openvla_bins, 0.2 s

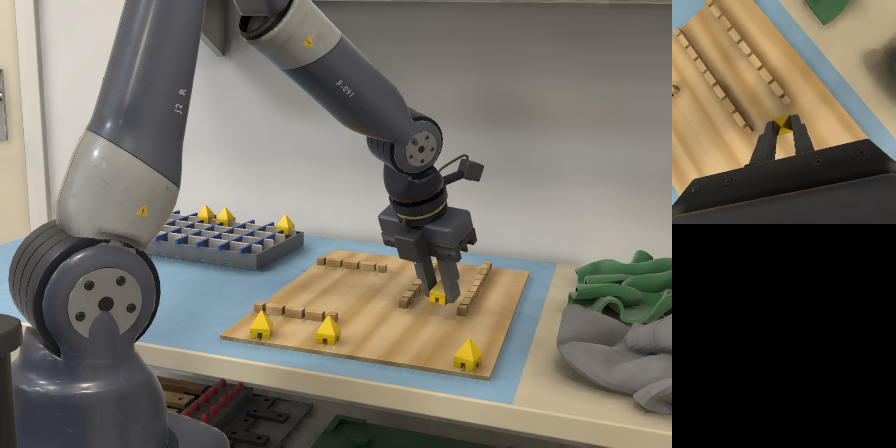R 136 84 1040, 26 81 52, 75 17 -64, 23. Base. Camera 1171, 2 -97 -23

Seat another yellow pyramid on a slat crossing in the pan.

127 115 126 128 128 128 31 128 128 128
